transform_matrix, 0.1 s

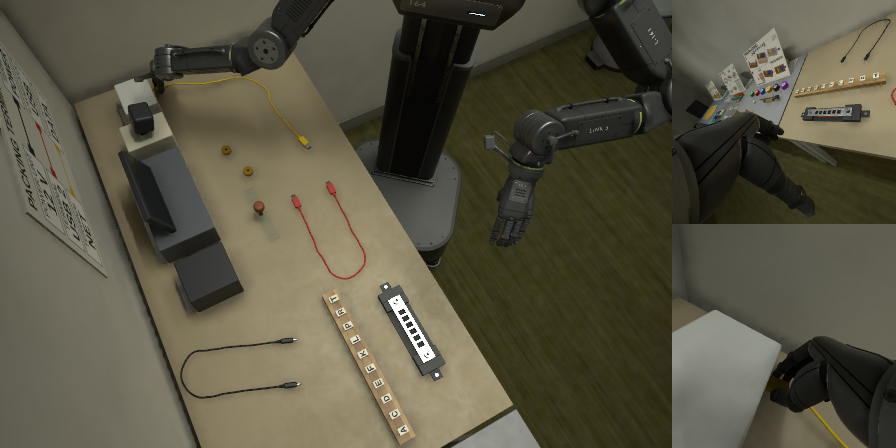R 135 -735 47, 14 -19 -97, -82 -58 -1, 11, tips 11 26 104, 20 48 106, 5 51 105, -9 36 47, -18 35 43. L 444 190 253, 0 0 -100, -100 0 0, 81, tips 13 10 103, 18 -89 104, 3 -89 105, -11 -90 102, -24 -88 86. Base. Camera 959 -37 1198, -41 -9 -91, -23 97 1
right matrix: 0.557 -0.818 0.142 0.135 -0.795 -0.575 -0.193 -0.735 0.239 -0.006 -0.971 0.047; gripper: 0.011; thumb: 0.011 0.026 0.104; index: 0.020 0.048 0.106; middle: 0.005 0.051 0.105; ring: -0.009 0.036 0.047; little: -0.018 0.035 0.043
left matrix: 0.000 -1.000 -0.001 0.444 -1.000 0.000 -0.001 0.190 0.001 0.001 -1.000 0.253; gripper: 0.081; thumb: 0.013 0.010 0.103; index: 0.018 -0.089 0.104; middle: 0.003 -0.089 0.105; ring: -0.011 -0.090 0.102; little: -0.024 -0.088 0.086
base: 0.000 0.000 0.000

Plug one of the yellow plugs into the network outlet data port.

right matrix: 0.559 -0.817 0.144 0.139 -0.794 -0.577 -0.193 -0.739 0.241 -0.007 -0.971 0.046; gripper: 0.000; thumb: 0.020 0.051 0.094; index: 0.017 0.035 0.100; middle: 0.005 0.040 0.100
left matrix: 0.000 -1.000 -0.003 0.444 -1.000 0.000 0.000 0.190 0.000 0.003 -1.000 0.253
